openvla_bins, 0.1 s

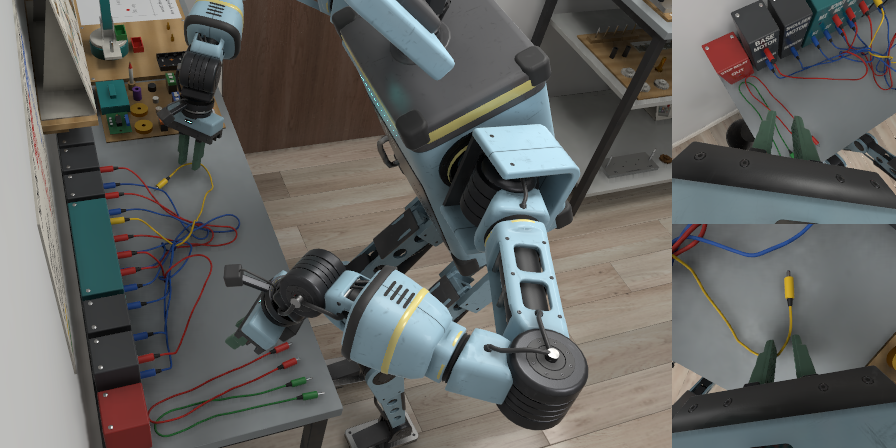R -315 -136 1568, -22 80 56, -89 -40 22, 23. L -147 166 1112, -56 43 71, 37 -63 68, 23. Base. Camera 1110, 13 -68 -72

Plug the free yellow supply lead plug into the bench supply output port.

128 125 122 124 126 127 53 128 128 128 128 128 128 54 128 128 128
